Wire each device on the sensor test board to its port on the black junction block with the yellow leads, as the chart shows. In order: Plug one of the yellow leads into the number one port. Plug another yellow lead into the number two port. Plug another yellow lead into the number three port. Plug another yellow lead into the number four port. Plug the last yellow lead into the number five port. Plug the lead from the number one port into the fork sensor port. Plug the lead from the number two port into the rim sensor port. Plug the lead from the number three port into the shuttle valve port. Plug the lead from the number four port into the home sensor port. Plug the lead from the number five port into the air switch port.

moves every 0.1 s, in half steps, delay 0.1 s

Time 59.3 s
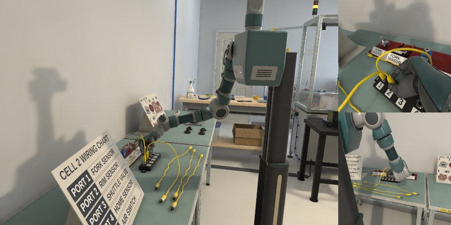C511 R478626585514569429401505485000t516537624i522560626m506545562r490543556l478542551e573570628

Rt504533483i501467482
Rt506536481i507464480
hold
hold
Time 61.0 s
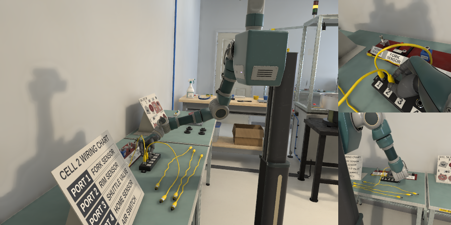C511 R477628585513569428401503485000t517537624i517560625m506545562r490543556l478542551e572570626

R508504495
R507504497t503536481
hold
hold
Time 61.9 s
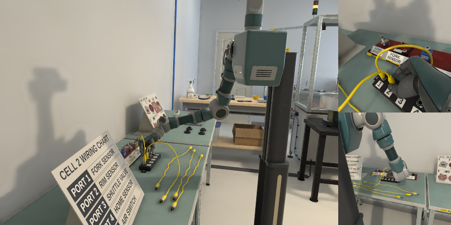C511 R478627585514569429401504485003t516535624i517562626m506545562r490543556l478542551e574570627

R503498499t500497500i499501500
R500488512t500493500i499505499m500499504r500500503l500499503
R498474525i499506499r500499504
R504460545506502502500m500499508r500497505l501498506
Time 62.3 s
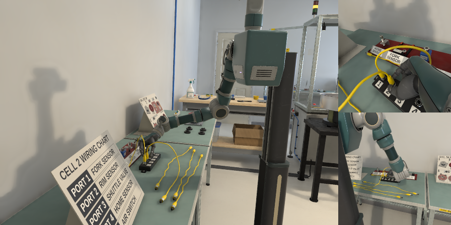C511 R478627586514569429401505485008t515532624i516565626m506544563r490543557l478542551e574570628

R517454558515504502500i499500500r500498505l500499503
R548458573533506504500i500497500r500500504l500500503
R580470579551508506500m500500502r500501503l500500502
R604484575562510506500i500498500m500500502r500500502e615462557
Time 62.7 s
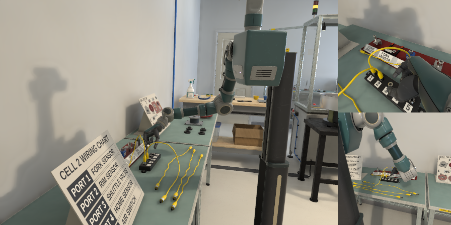C511 R484618601510581442401505490013t515528624i515568625m506543571r490541563l478540557e581566638

R612496566568510508500m500500502r500500502e622472521
R614502563572512506500m500500502l501500501e622484487
R613506565573514501500m500501502r500500501e618490464
R612508569574514500500e612492443
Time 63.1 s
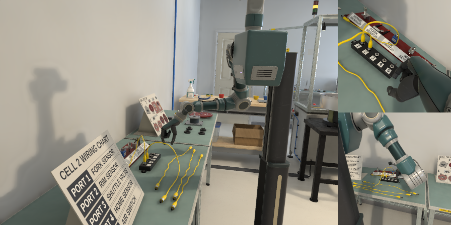C511 R504618616502598481400502499012t515528624i515567625m506543573r490541565l478540558e607560644

R613512572575514498500l500499501
R613516572574516495500
R609522567574516492500
R592538556567514491500e554500411
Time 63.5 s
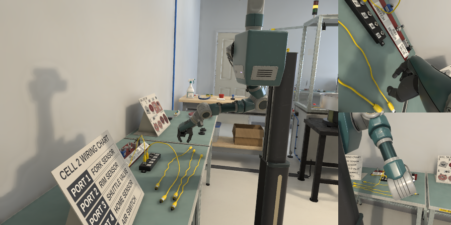C511 R530619636505592538401500512012t516528624i515567625m506544574r490541566l479539560e630558630

R571556541557512489500e520506446
R540562523539508491500e491514473
R515556507525506494500e478518490
R501534498
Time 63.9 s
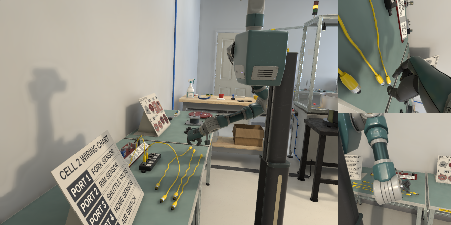C511 R543629645513573567402499520012t515528624i515567625m506544574r490541566l479539560e636558617

R499514497
hold
hold
hold
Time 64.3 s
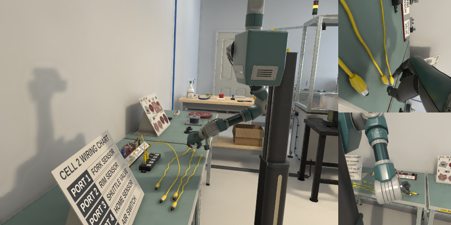C511 R543632645514571569402500521012t515528624i515567625m506544574r490541566l479539560e634560617

R499502497
R499504497
R499506497
R498508499
R498510499
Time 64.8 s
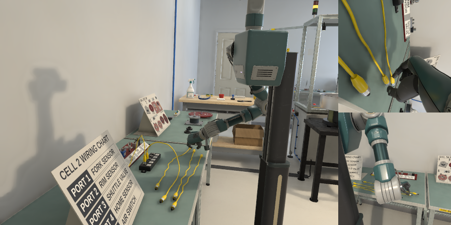C511 R543632645514571569402500521012t515528624i515567625m506544574r490541566l479539560e634560617

R498512499
R499512497
R499512497
R501512498
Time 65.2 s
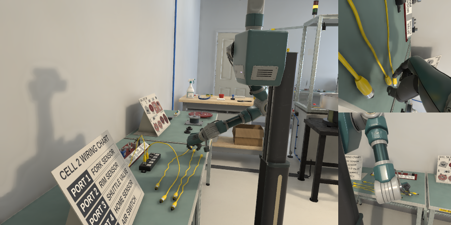C511 R543635645514571569402500521012t515528624i515567625m506544574r490541566l479539560e633561616

R501512498
R498510499
R498510499
R501498498
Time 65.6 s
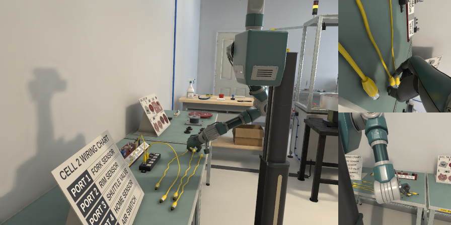C511 R543637644514571569402500521013t515527624i515567625m506544574r490541566l479539560e632562616

Rt501504499i501497499
Rt501509498i501491498m500500497r500500497l500501498
R498500499t501513497i502488497l501500497
Rm500500497r500500497l501501497
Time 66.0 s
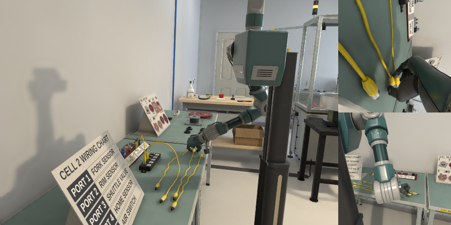C511 R543637645514571569402500521008t515531623i516563624m506544574r490541565l479539559e632561616

Rt501508498i501493498m500500497r500500497l501501497
Rt500502500i500497500m500500497r500500497
Rt500494501i499505501m500500497r500500497l500500498
Rt500499500i500501500r500501499
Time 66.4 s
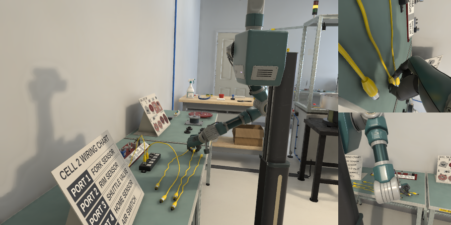C511 R543637644514571569402500521003t515534623i516560624m507544569r490541561l479540555e632561616

R500498500t501512496i502489496
Rt503528489i505474489r500501500
Rt504533484i506468484m500500498r499501498l500501499
Rm500500497l500501498
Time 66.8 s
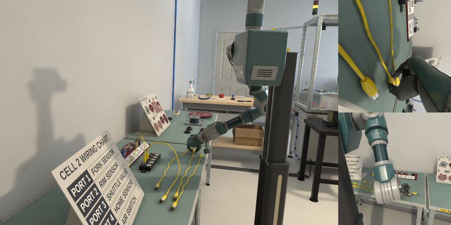C511 R543637645514571569402500521001t516535623i516559624m507544567r490541560l479540554e632561616

Rr500501497
Rt504532484i506469483m500501498l500501498
Rt504528487i506472486m500501498r500501498
Rt503520492i504479491m500501498r500501498l500501498
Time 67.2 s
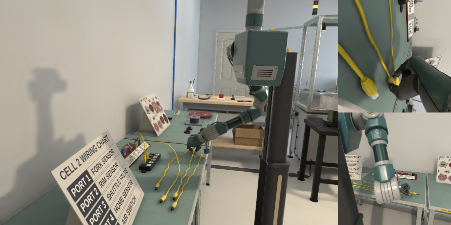C511 R543637645514571569402500521000t515536622i516559624m507544564r490542557l478541552e632561616

Rt502512496i502487495m500501498
hold
hold
R499498497
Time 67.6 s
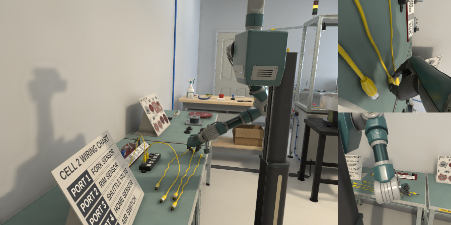C511 R543637645514571569402500521002t515535623i516559624m507546562r490543555l478542550e632561616

R499496497
R499490497
R499482494
R498474492
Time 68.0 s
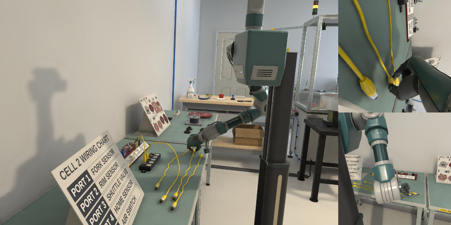C511 R543636644514571569402500521002t515535623i516559624m507546562r490543555l478542550e633561616

R498470489
R498472489
R498482492
hold
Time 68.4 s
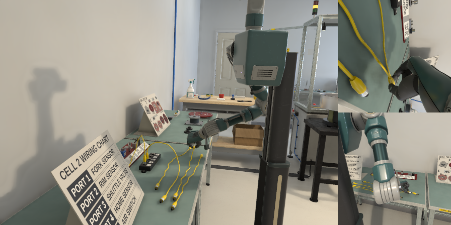C511 R543630643514571569402500521002t515535623i516559624m507546562r490543555l478542550e634560615

hold
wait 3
R497500498
hold
hold
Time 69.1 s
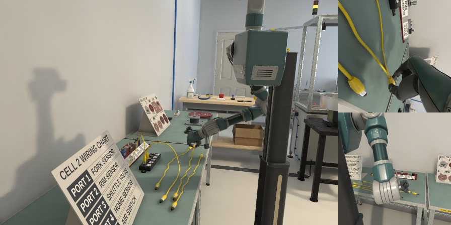C511 R542629643514571569402500521002t515535623i516559624m507546562r490543555l478542550e634560615

R499498497
R494482494494498501500
R487462487486496503500
R474440469473494504500
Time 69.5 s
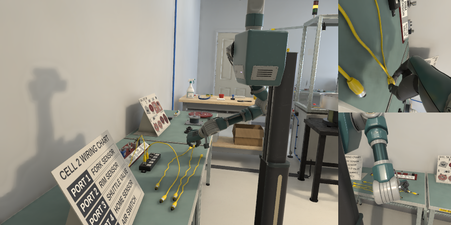C511 R542628642514572568402500520002t515535623i516559624m507546562r490543555l478542550e635560616

R462430448461492506500e499486542
R451438421455490507500e484496540
R444456405451488507500t503517494i503483493m500499501l500500501
R441470396449488506500t504516495i503485494
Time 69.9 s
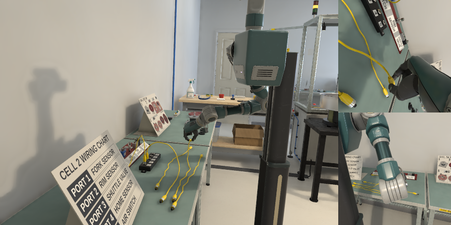C511 R534616632507587548401500515002t515535623i516559624m507546562r490543555l478542550e634557623

R440478393449490506500t503517494i503483493
R440482393448490503500t504520492i504480491
R439486395447490502500t503524490i504476489
R430490405444488502500t504527487i504473486
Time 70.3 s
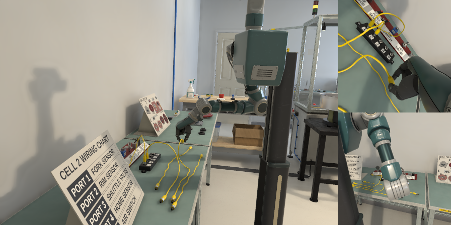C511 R523612611501598518400500508001t516535623i516559624m507545563r490543555l478542551e625563624

R418494424440488502500t505530485i502470483
R404498465436488500500t507531484i505469482
R392504505437488498500i506469483
R390508542443490497500e393488564
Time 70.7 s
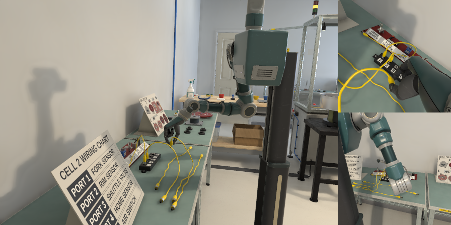C511 R505610591502596472400501497000t514537623i516559624m507545563r490543555l478542551e608567630

R393514564447492497500e395492538
R406524566452494498500e398498511
R423538558456494498500
R452544538466496497500
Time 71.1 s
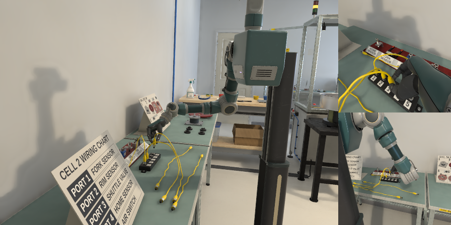C511 R484613600508578438401501488000t514537623i516559624m507545563r490543555l478542551e585565639

R478544517478498498500
R496532502488498500500
hold
Rt508530485
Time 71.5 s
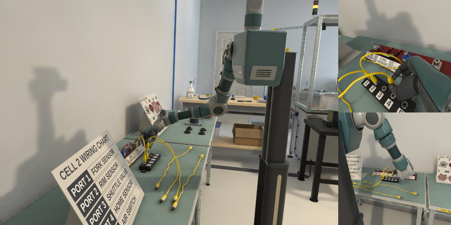C511 R477621604512565425401500485000t514537623i516559624m507545563r490543555l478542551e572566634

Rt507523490i504476489m500501499l501500499
Rt506515494i502484493r499501499l500500499
Rt505511496i502487495
R504498498i502487495
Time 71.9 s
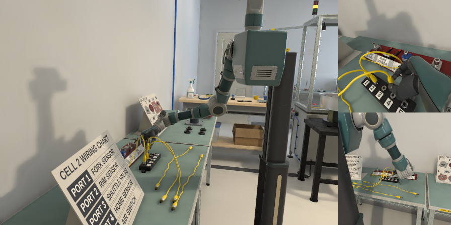C511 R477621604511565425401500485001t516536623i516559624m507545562r490543555l478542550e572567634

R506498499t502512496r500500501
hold
Rt500514496i502486495m500500501l501500501
hold
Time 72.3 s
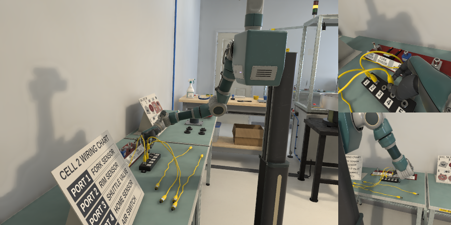C511 R477621604511565425401500485002t518535623i516559624m507546562r490544555l477542550e573567634

hold
hold
hold
hold
R506496483502502504500
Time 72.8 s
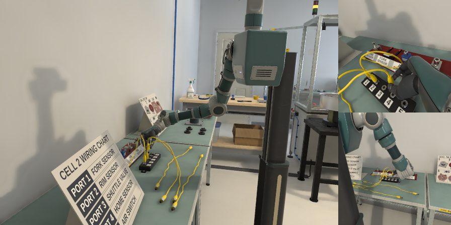C511 R477621604511565425401500485002t517536624i516559624m507546563r490544556l478542551e573567634

R512498467504502509500
R516502456505500510500
R512504458505500510500
R509506468
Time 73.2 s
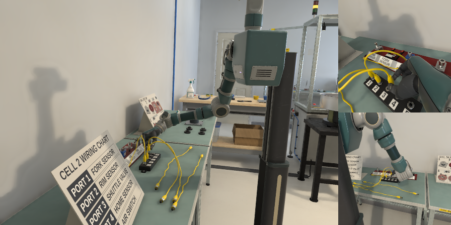C511 R479621599508567426401496486002t517536624i516559624m507546563r490544556l478542551e577568632

R506510483
R503508492
R502504497
R501502498
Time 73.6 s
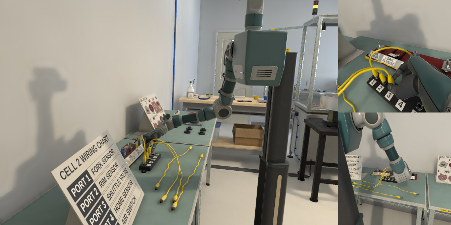C511 R480623595506568427401493486002t517536624i516559624m507546563r490544556l478542551e579570630

Rt500514495i503485494
hold
hold
hold
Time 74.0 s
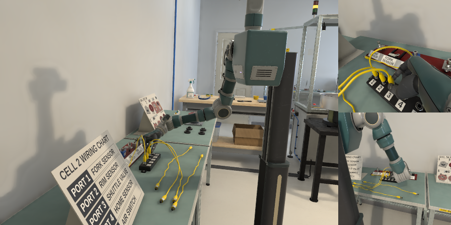C511 R479624595506568427401493486002t516536624i516559624m507546563r490544556l478542551e578570629

hold
hold
R506498499
R507500500
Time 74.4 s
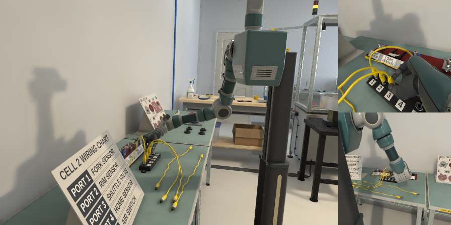C511 R479624595506568427401493486002t515536623i517559624m507546563r490544556l478542551e578570629

hold
R504502498
R504504498
R501504498
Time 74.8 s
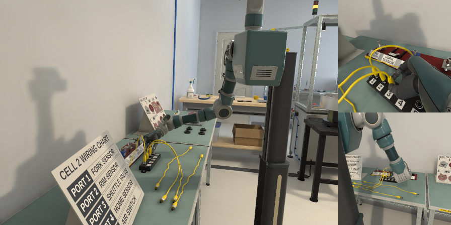C511 R480624595506568427401493486002t515536623i517559624m507546563r490544556l478542551e579570629

R501504498
R501504498
R503504499
R503504499t503516494i502483493r500499500
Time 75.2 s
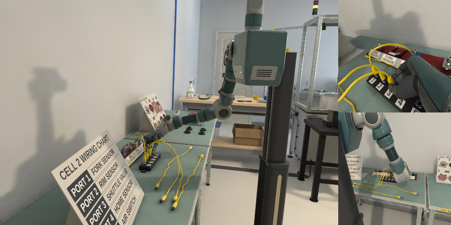C511 R480625595506568427401493486002t515536623i517559624m507546563r490544556l478542551e578570629

Rt504520492i503480491
R502502497t504523490i504476489
Rt504527488i504473487
Rt504530485i504470484
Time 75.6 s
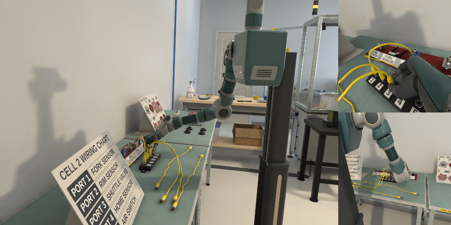C511 R480625595506568427401493486001t516536623i518559624m507546563r490543556l478542551e578570629

Rt505533483i506468482
hold
R504502498t505532483
R502506497
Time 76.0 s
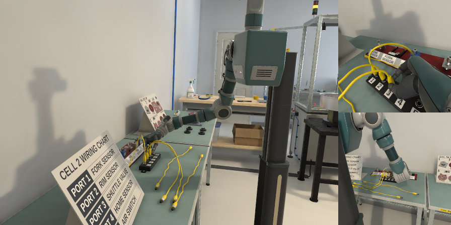C511 R480625595506568427401493486000t516537623i516558624m507546563r490543556l478542551e578570629

R500510496
R502514497
R504516498
R506518499
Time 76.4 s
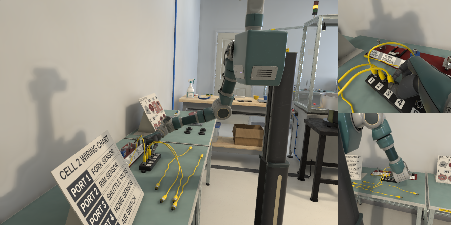C511 R480626595505568427401493486000t518537623i516559624m507546563r490543556l478542551e577570628

R507520497t502531484i507467482
R508522495
R510524495
hold
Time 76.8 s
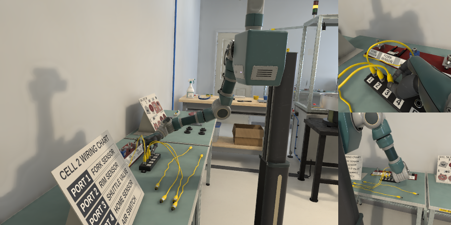C511 R479628596505568426401492486000t520538623i516559624m507546563r490543556l478542551e576570627

Rt499530485
R507508493
R507500493
R506498494
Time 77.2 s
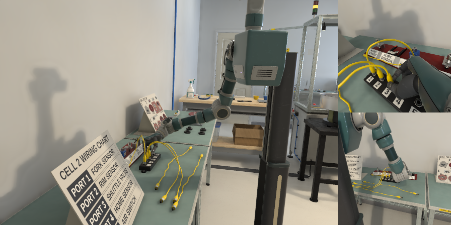C511 R480628596505568426401492486000t520538623i516558624m507546563r490543556l478542551e576570627

R506500494
hold
hold
R504498498500500500500
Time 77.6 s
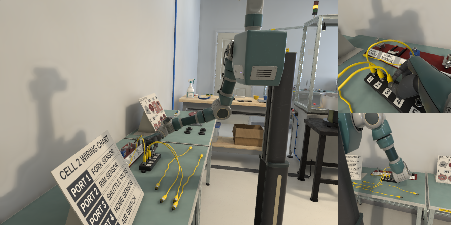C511 R480628596505568427401493486000t518538623i516558624m507546563r490543556l478542551e577570628

Rt500529485i507467481
hold
hold
R503498499
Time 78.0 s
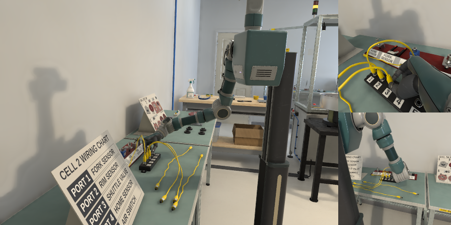C511 R480628596505568427401493486000t516539622i516558624m507546563r490543556l478542551e577570628

hold
hold
hold
R504500493t506522489i505476487
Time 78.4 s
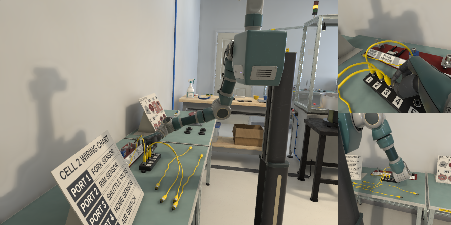C511 R479627596505568427401493486000t512545620i517552622m507546563r490543556l478542551e577570628

Rt506516492i504481490m500499500
R507500493t506513493i504484492m500499501r500500501l501499501
R508502491t504502498i502494497m500498503r500499502l501498502
Rt502487502i500509502m499499508r500498506l501497504
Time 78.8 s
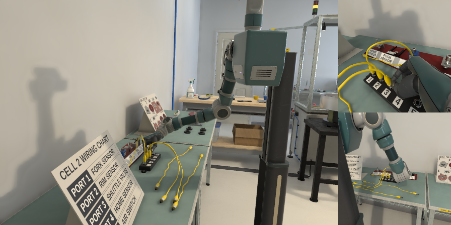C511 R479627596505568427401493487000t513545620i517553623m507545563r490543557l478542551e577570628

R506504490t501480504i499516504m499499506r500498508l501498507
R505502492i498516504m500500504l500499506
Rt500490502i498512502m500500502r500499504
Ri499504500m500500502
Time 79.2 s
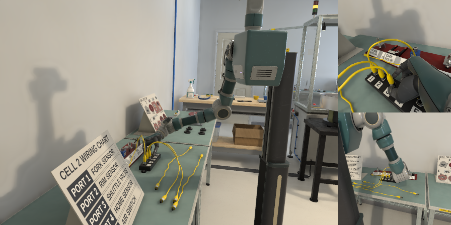C511 R480628595505568427401493486015t514526624i516568627m506543570r490541565l479539558e578570628

Rt501500500i499500500m500500502
Rt501501500i500498500m500500502
Rm500500502
Rm500500502
hold
R502494501t500501501
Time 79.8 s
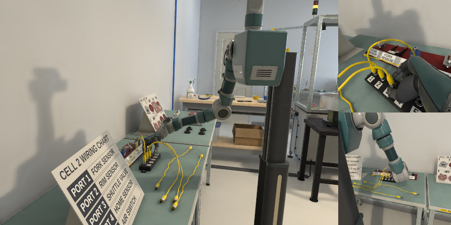C511 R480628595505568427401493486015t515526624i515570627m506543573r490540566l478539559e577570628

R501484513
R502472530503500499500
R509460549509502501500
R526456564518508502500
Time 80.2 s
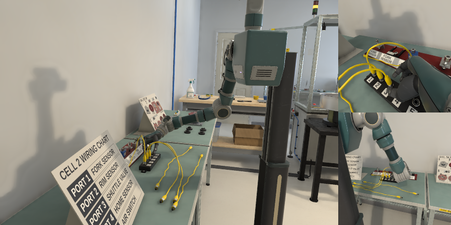C511 R480625598505568427401493486015t515527625i515569627m506543574r490540566l478539559e578569630

R552460578537514502500
R574472581551520502500
R588484575559522500500
R590496564563522498500
